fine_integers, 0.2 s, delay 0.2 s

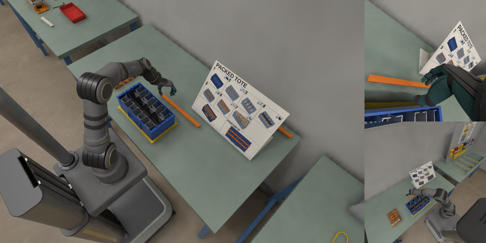R 487 136 136, -10 -3 -99, 83 -56 -7, 36, tips 13 15 105, 18 63 106, 4 64 105. Base. Camera 61 -450 1031, 36 39 -85, 74 -67 0
48696,13623,13580,-27488,-14699,1631,3618,1253,1489,10468,1765,6329,10560,373,6405,10537,0,0,0

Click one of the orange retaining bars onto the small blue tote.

50634,11574,13464,-24968,-18572,1105,3600,1237,1495,10471,1767,6323,10563,372,6399,10541,3,-17,1
